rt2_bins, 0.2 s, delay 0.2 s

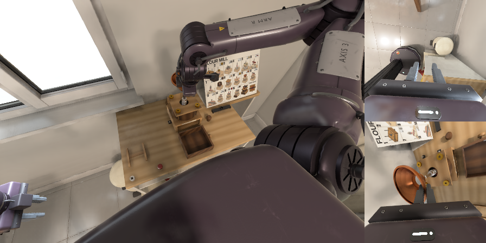R 487 -298 305, 48 -24 -84, -75 38 -54, 6. L 365 340 212, 1 0 -100, 98 -17 1, 35. Base. Head -33 56. Camera 115 -38 713, 47 -30 -83, -54 -84 0

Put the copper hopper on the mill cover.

0 128 128 107 128 128 128 254 128 128 128 128 128 128 175 128 128 128 128 128
